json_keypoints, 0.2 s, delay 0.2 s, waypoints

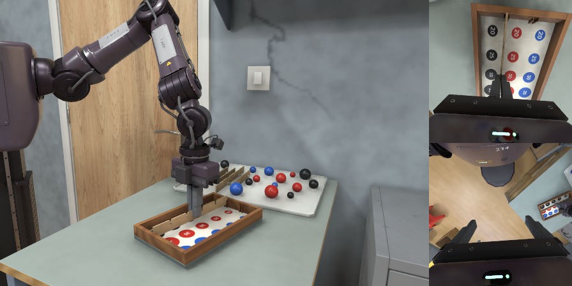R 308 16 470, 0 0 -100, 0 100 0, 110. L 419 462 40, 0 -1 -100, 92 38 0, 2. Base. Camera 1013 221 336, -88 43 -21, 44 90 1
{"right": {"points": [307.9, 16.4, 589.9, 307.6, -48.7, 469.9, 307.6, 81.3, 469.8]}, "left": {"points": [418.6, 462.3, 159.9, 428.8, 465.9, 39.9, 408.3, 457.3, 39.9]}, "base": [0.0, 0.0, 0.000]}

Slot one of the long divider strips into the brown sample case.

{"right": {"points": [307.2, 16.4, 590.0, 307.0, -48.6, 470.0, 306.9, 81.4, 470.1]}, "left": {"points": [418.2, 462.1, 150.4, 427.4, 465.4, 30.3, 408.5, 457.6, 30.4]}, "base": [-0.6, -0.3, 0.000]}
